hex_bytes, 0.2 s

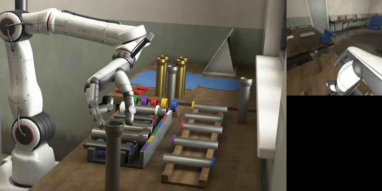R -60 363 1246, 28 81 -51, -88 0 -48, 36, tips 21 26 177, 21 106 179, 9 62 105, -14 57 94, -30 55 84. Camera 495, 1 23 97, 100 -5 0

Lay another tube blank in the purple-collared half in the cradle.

84E88888F77195E8B3BBD800800800800800800800800800800800800800800800
